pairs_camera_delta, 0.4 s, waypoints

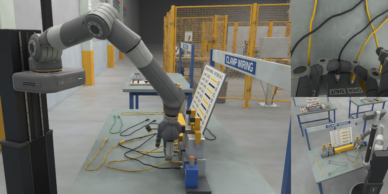R 93 258 1175, -6 92 38, -5 -38 92, 0, tips 0 -13 158, 30 97 175, 0 8 160, -30 97 175. Base. Camera 1409, 0 -97 -22

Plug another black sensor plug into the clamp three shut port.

position x=+8 y=+3 z=+1 rotation rx=+0.0 ry=+0.0 rz=-0.1 thumb thumb_x=+0 thumb_y=+13 thumb_z=-8 index index_x=+0 index_y=-2 index_z=+1 middle middle_x=+0 middle_y=-21 middle_z=-14 ring ring_x=+0 ring_y=-2 ring_z=+1 | base forward=+0 left=+0 turn_left=+0.0
